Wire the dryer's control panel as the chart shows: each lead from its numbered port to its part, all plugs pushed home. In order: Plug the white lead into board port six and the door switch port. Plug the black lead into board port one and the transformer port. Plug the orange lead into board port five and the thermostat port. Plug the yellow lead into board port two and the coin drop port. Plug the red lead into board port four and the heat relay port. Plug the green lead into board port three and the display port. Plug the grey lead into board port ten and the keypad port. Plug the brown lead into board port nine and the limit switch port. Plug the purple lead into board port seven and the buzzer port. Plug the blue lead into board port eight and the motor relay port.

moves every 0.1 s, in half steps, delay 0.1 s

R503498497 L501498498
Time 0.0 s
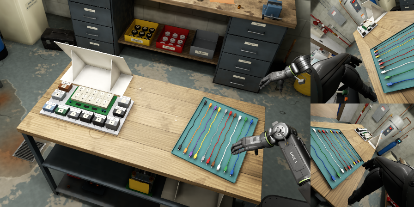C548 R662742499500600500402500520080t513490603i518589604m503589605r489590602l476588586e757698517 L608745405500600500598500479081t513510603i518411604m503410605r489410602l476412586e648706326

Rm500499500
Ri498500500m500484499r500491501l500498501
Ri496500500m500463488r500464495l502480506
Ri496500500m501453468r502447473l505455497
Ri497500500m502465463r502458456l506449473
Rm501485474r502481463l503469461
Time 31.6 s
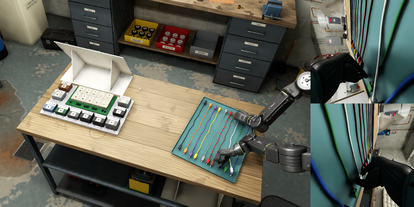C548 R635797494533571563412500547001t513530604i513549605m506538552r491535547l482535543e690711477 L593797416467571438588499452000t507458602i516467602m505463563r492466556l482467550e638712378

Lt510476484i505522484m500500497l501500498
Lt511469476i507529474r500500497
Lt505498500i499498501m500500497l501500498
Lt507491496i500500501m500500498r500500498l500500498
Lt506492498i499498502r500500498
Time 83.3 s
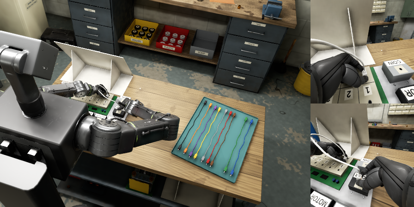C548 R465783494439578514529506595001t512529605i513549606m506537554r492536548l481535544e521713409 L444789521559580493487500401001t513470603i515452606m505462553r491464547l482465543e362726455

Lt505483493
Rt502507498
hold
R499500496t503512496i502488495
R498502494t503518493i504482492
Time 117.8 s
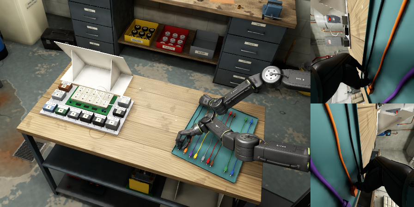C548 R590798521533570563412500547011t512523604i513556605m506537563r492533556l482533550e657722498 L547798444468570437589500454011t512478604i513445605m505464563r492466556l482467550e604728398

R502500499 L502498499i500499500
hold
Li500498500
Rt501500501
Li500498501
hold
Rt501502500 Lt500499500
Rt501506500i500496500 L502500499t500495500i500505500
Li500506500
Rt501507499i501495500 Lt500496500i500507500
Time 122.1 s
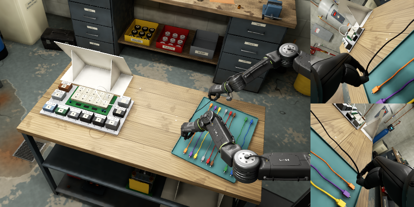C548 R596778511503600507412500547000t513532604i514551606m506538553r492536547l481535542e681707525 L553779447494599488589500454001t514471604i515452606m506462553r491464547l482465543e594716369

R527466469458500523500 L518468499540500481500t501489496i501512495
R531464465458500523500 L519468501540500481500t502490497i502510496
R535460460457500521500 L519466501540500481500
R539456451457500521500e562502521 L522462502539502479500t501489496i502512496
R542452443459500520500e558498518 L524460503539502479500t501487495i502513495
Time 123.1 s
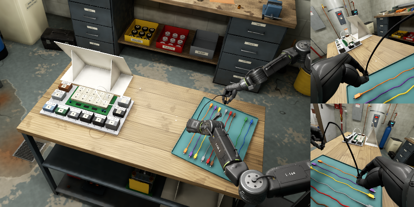C548 R608760491475587456412499548000t513532604i514551606m506538553r492536547l481535542e705708534 L562764451521590539588500453001t514471604i513452606m506463553r491464547l482465543e596717350

R549444423478500510500 L556428526528502485500
R544448430481500511500 L554432523526502486500t502486495i502515494
R537456439482500510500 L547440520523500487500t501488496i501514495
R529466452486500508500 L537456514518500490500t501489496i500512495
R520474466t503514495i502485495 L525468509t501494498i499508497
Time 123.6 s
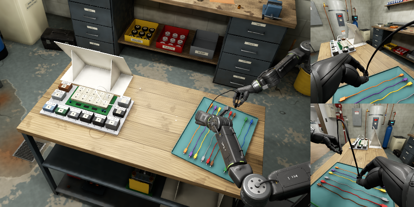C548 R616750476469577445413500549000t513532604i514551606m506538553r492536547l481535542e710709535 L573750456530578555588500452001t513471604i515452606m506463553r491464547l482465543e596716346

R512484480t503510497i501490497 L515482506507502496500m500500501l500500501
Rt502507498i500493498 L508490502t502493498i501507498r500500501
R503496494498498501500m500500501r500500501l501500501 Lm500500502
R503498496 Ll501501501
Rm500500502
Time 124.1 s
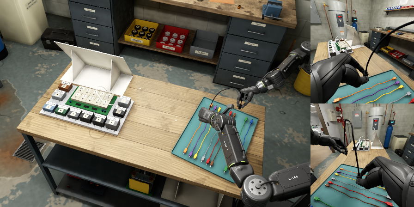C548 R618746472467574442413500549001t514531605i513551606m506538553r492536547l482535543e711709535 L576746458533574559587500452002t514472604i513451606m506463554r491464548l481465544e597716346

hold
hold
B496504499
B488513498
B478524496
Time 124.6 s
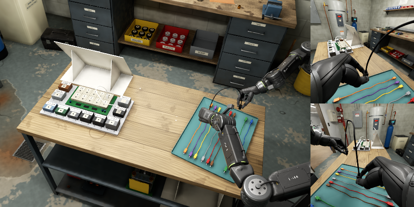C548 R619747471468574441412500548001t514531605i513551606m506538555r492536548l482535543e712709534 L576746457533574558587499451002t514472604i513451606m506463555r491464548l482466544e597716345

B470534494
B464540493
B462542493
B464539493
Lt500493498 B470533494
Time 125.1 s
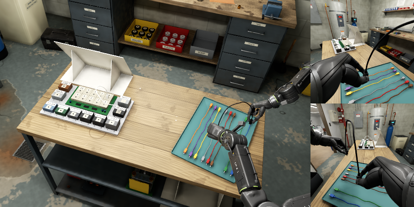C548 R627746446466574442414499550001t514531605i513551606m506538555r492536548l482535543e720709510 L584745432534574558586500449002t514472604i513451606m506463555r491464548l482466544e601716323

Rt499508498r500499501l500499501 B478525496
B487514498
B495507497
B497510491
B494521481
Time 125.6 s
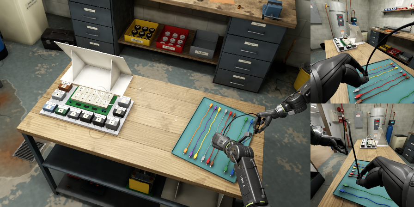C548 R630746435465574443414500552001t512531605i513551606m506538555r492535549l482534544e725709495 L587746423535574557585500448002t513472604i513451606m506463555r491464548l482466544e603717311

B489533471
B486544463
B484552457
B482557452
B481560449
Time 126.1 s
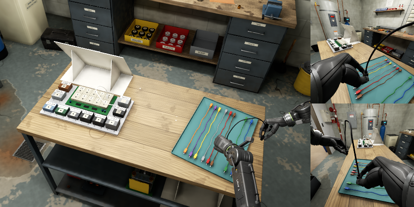C548 R634746423458574448422500562001t512531605i513551606m506538555r492535549l482534544e734709474 L590745417542574552578500437002t513472604i513451606m506463555r491464548l482466544e593716304

B482561448
B482560449
B483556452
B485550457
B487542464
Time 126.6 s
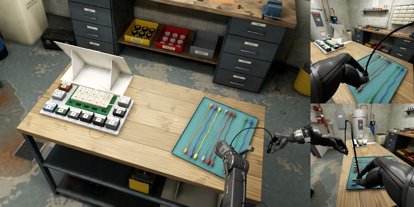C548 R637746407449574457435500576001t512531605i513551606m506538555r492535549l482534544e746709436 L592746408552574543564500424002t513472604i513451606m506463555r491464548l482466544e574716298

B489532473
B493520483
B497509492
B500505495
B502509489
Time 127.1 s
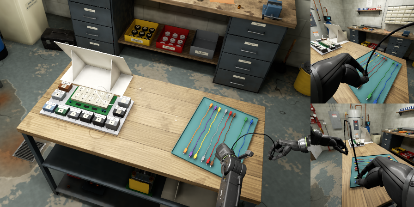C548 R637746400446574461441500581001t512531605i513551606m506538555r492535549l482534544e748709418 L592746405555574539559500419002t513472604i513451606m506463555r491464548l482466544e565717296

B503518480
B504526472
B506534464
B508541457
B509546450
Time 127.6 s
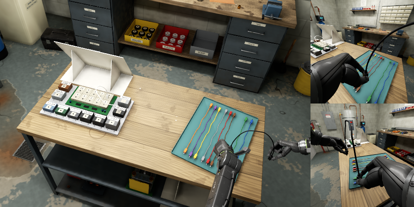C548 R636746399442574466449500586001t512531605i513551606m506538555r492535549l482534544e747709408 L592746409558574534550500413002t513472604i513451606m506463555r491464548l482466544e554716301

B510551444
B511556439
B512560434
B513563431
B514566429
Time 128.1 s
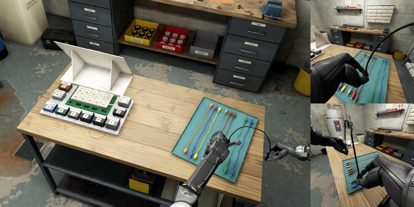C548 R632746399436574480470500596001t512531605i513551606m506538555r492535549l482534544e743709382 L591746418564574519529500404002t513472604i513451606m506463555r491464548l482466544e531716321

B514567428
B514567427
B514566428
B514564430
B513561434
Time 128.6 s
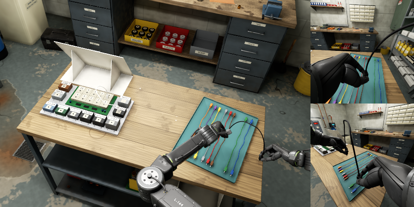C548 R625746399433574498497500600001t512531605i513551606m506538555r492535549l482534544e728709353 L591746428567574501502500400002t513472604i513452606m506463555r491464548l482466544e508716351

Lt499493498i501508497 B512557438
B511553442
B509548447
B508542454
B506535462
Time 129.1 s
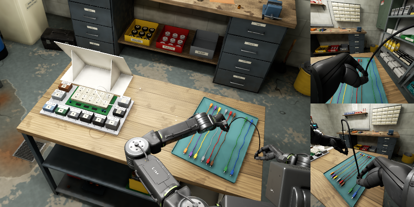C548 R621746400434574513520500598001t512531605i513551606m506538555r492535549l482534544e710709332 L594746436566574486480500402002t512472604i513452606m506462555r491464548l482466544e495716381

B505528470
B503521477
Rt501508497 Lt502493498 B502513486
B501506494
B501504499
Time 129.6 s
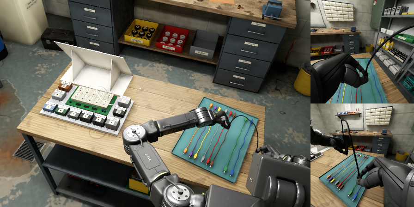C548 R619746401436574519528500596001t512531605i513551606m506538555r492535549l482534544e701709323 L596746439565574480471500404002t512472604i513452606m506462555r491464548l482466544e492716395

B501508500
B501514500
B502520500
B503526500
B504532500
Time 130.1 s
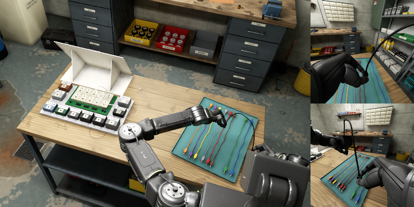C548 R613746403436574519528500596001t512531604i513551606m506538555r492535549l482534544e695709326 L590746442564574480471500404002t512472604i513452606m506462555r491464548l482466544e487716397

B504538500
B505543500
B505547500
B506551500
B506555499
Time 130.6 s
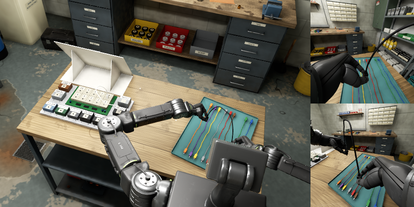C548 R592746412436574519528500596001t512531604i513551606m506538555r492535549l482534544e675709334 L569746451564574480471500404002t512472604i513452606m506462555r491464548l482466544e467716406

B507559499
B507562499
B507565500
B507567500
B508568499
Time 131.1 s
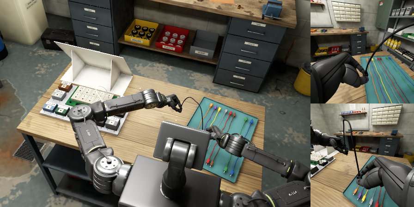C548 R561746425436574519529500596001t512531604i513551606m506538555r492535549l482534544e645709346 L538746464564574480471500404002t512472604i513452606m506462555r491464548l482466544e437716419

B508569499
B508570500
B508570500
B508570499
B508568499
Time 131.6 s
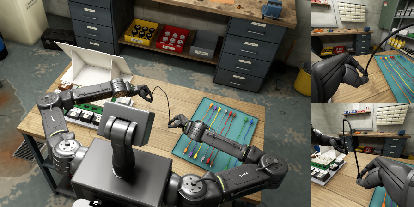C548 R526746441436574519529500596001t512531604i513551606m506538555r492535549l482534544e610709361 L503746479564574480471500404002t512472604i513452606m506462555r491464548l482466544e402716434

B507567500
B507565500
B507562499
Lt502492498i501507498 B507558499
B506555500
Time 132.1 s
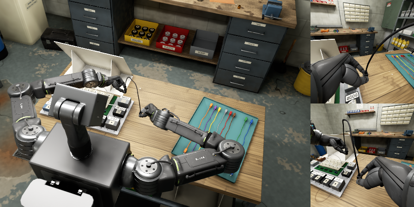C548 R493746454436574520529500596001t512531604i513551606m506538555r492535549l482534544e577709375 L470746493564574480470500404002t512472604i513452606m506462555r491464548l482466544e368716448

B506552500
B505547499
B505542499
B504537500
B503532500
